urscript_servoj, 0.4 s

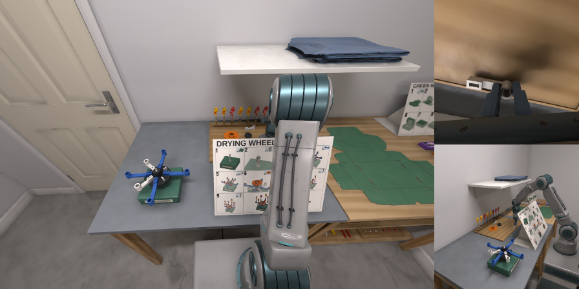R joints 3 28 -16 105 10 47 -42, 533 -133 38, 0 -1 -100, 31 -95 1, 18. Torso joints 460. Base. Camera 6 146 616, 72 -4 -69, -5 -100 0
servoj([0.0523, 0.4895, -0.2815, 1.8413, 0.1711, 0.8276, -0.7362])
rq_move(213)
set_torso([0.460])
set_base([0.000, 0.000, 0.0000])

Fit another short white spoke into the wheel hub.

servoj([0.0470, 0.4611, -0.2871, 1.8242, 0.1580, 0.8718, -0.7248])
rq_move(231)
set_base([0.000, 0.000, 0.0005])
